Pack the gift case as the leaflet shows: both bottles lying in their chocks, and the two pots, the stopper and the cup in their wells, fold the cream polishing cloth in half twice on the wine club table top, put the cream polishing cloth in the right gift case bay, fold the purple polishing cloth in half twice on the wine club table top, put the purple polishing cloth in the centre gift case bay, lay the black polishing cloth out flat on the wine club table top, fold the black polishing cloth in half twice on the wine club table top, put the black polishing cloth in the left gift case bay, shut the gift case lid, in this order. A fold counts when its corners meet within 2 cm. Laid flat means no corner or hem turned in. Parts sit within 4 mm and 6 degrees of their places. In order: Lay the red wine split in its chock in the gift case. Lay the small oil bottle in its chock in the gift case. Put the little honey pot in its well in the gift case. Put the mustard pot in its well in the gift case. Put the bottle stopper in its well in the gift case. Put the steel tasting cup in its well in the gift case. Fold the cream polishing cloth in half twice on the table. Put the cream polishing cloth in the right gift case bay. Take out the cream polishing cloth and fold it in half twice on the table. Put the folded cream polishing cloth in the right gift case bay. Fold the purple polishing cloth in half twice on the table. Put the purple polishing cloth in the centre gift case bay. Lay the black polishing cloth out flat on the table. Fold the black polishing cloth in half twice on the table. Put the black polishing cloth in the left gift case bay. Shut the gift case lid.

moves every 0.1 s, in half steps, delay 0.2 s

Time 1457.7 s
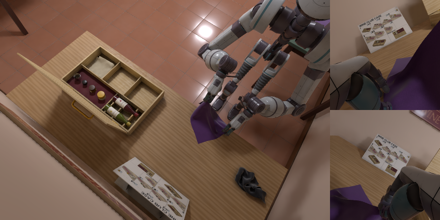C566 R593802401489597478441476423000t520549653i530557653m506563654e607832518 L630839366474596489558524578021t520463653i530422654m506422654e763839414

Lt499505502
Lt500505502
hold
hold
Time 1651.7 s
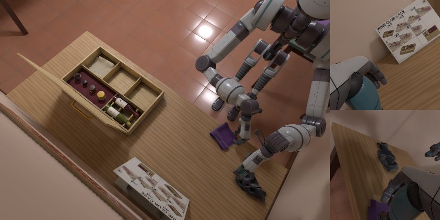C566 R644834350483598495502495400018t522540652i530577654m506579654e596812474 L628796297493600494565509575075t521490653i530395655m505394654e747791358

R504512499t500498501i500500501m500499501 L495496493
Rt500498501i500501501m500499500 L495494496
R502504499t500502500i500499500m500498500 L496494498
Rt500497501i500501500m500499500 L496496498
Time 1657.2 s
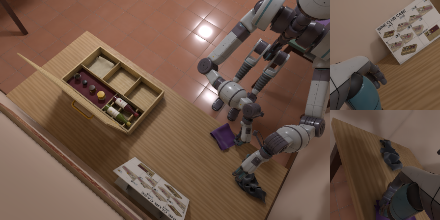C566 R647838348483598499500499400000t521551653i530567655m506565654e599813471 L626794295495600494565508576075t521490653i530395655m505394654e743788357

R486486505502488496500t500496500i500502500m500502501
R477494506502484496500t500496500i500503500m500504500
R475496506501482494500t500499500i500501500m500501500
R473498504501482494500t500496500i500504500m500504500
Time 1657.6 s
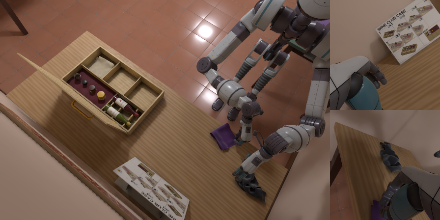C566 R645834349484599499506500400000t521548653i530569655m506568655e597811471 L626794295495600494565508576075t521490653i530395655m505394654e743788357

R476500504503482493500t500499500i500501500m500501500
R478498503503482493500t500495500i500504500m500504500
R476496504501482492500t500499500i500501500m500501500
R476496504501482492500t500496500i500504500m500504500
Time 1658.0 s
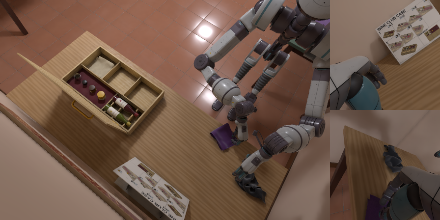C566 R640834350488599498519500402005t521545653i530571655m506571654e592809474 L626794295495600494565508576075t521490653i530395655m505394654e743788357

R477498506501482494500t500499500i500501500m500501500
R476498507501482494500t500496500i500504500m500504500
R477498506503482493500t500499500i500501500m500501500
R475498506503482493500t500496500i500504500m500504500
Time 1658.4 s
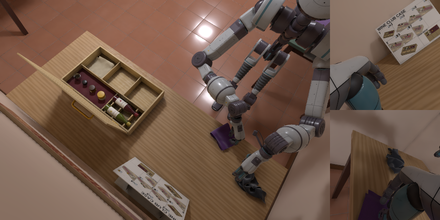C566 R636833351492600498532500405011t521542653i530574655m506574654e587806477 L626794295495600494565508576075t521490653i530395655m505394654e743788357

R476498504503484493500t501499500i500501500m500501500
R476496504503484493500t501496500i500504500m500504500e480480507
R477496506501482494500t500499500i500501500m500501500
R479496505501484494500t500496500i500504500m500504500
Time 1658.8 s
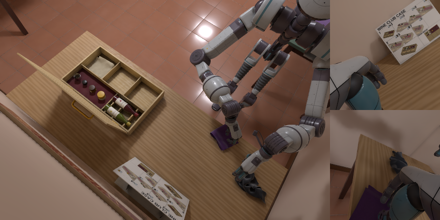C566 R631833352497600499543500410017t521539653i530577655m506577654e584803479 L626794295495600494565508576075t521490653i530395655m505394654e743788357

R485498503502490496500t500493500i500506500m500506500
R493498500500494497500t500490500i500509500m500510500
Rt500489500i500511500m500511500
R500500500500500500500t500489500i500511500m500511500
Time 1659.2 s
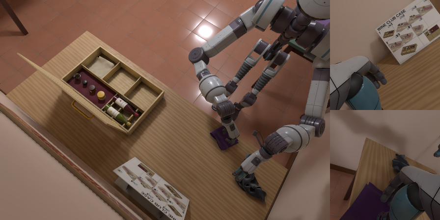C566 R627832353500600499551499414028t521534653i530582654m506582654e581800480 L626794295495600494565508576075t521490653i530395655m505394654e743788357

Rt500490500i500510500m500510500
R500500500
hold
hold
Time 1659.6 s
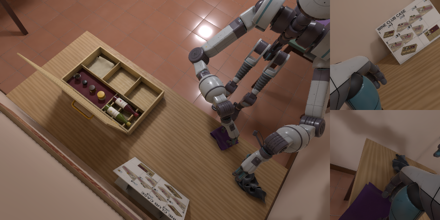C566 R627832353500600499552499415054t521521653i530595655m506595654e581800480 L626794295495600494565508576075t521490653i530395655m505394654e743788357

hold
R500510500
R500524500503502500500
R501534502
R502534499
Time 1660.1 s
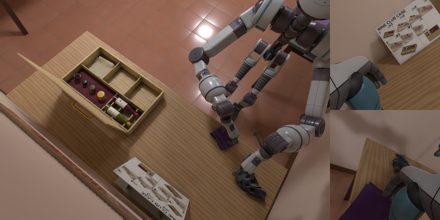C566 R627833353500600499552499414058t521519653i530597655m506597654e581800480 L626794295495600494565508576075t521490653i530395655m505394654e743788357

R500532500
R500526500
R500516500
R500514500500500500500
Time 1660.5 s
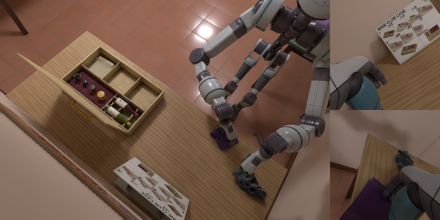C566 R627840353500600500551500414058t521519653i530597654m506597654e582802481 L626794295495600494565508576075t521490653i530395655m505394654e743788357

R500512500
R498510501
R498508501
R498506501
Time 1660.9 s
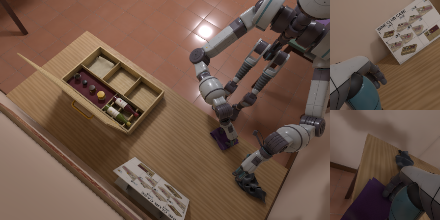C566 R628840352500600500551500414058t521518653i530597654m506597654e583802481 L626794295495600494565508576075t521490653i530395655m505394654e743788357

Rt501501501i500501500
Rm500501501
hold
hold
Rt501500500
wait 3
R497506502500498500500
R496506505500496500500
R495506506500494500500
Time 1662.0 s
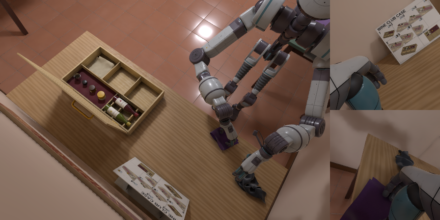C566 R628840353500600500551500414058t521519654i530598654m506597654e583802481 L626794295495600494565508576075t521490653i530395655m505394654e743788357

R493506507502492499500t500499499
R491506509502490499500
R490506510500488500500m499499500
R491508511500488500500t499498500
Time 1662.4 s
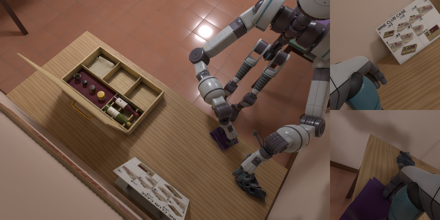C566 R627840353500600500555500416058t522520653i530598654m506598655e582802481 L626794295495600494565508576075t521490653i530395655m505394654e743788357

R491506511503488500500
R492506513503490500500m500498500
R492508513503490500500
R493508515502488499500m501498500
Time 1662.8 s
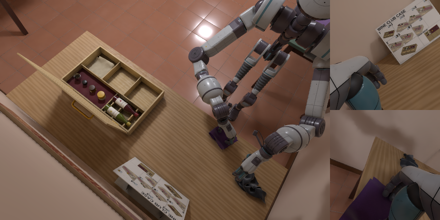C566 R625840355500600499562499421059t522519653i530598654m505598655e581801482 L626794295495600494565508576075t521490653i530395655m505394654e743788357

R493508515502488499500
R493508515503488500500t500499501i500499500
R493508515503488500500m501499501
R493508515502490499500
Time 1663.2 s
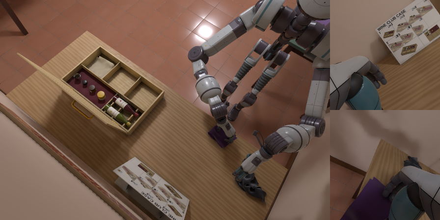C566 R624840358500600499568499426058t521519653i530598654m505597654e580800483 L626794295495600494565508576075t521490653i530395655m505394654e743788357

R494508516502490499500
R495508518502488499500
R495508518501488502500
R495508518501488502500
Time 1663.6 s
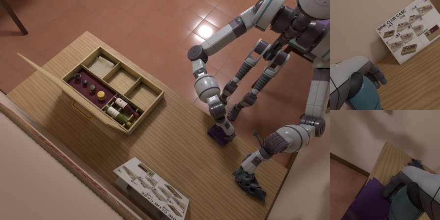C566 R623839360500600500573500432057t521519654i530597654m506597655e579799484 L626794295495600494565508576075t521490653i530395655m505394654e743788357

R495508518502488499500t500498500m500501500
R498508518502490499500
R500508517503492500500
R503508515
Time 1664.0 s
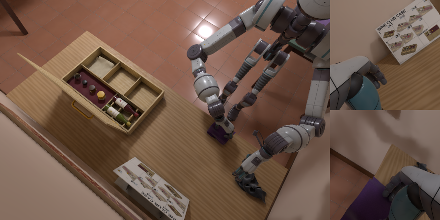C566 R623839363500600499579500438058t521519654i530597654m506597655e578799486 L626794295495600494565508576075t521490653i530395655m505394654e743788357

R505506514502498499500t501499500
R508506514
R508508514t502500500
R509508513
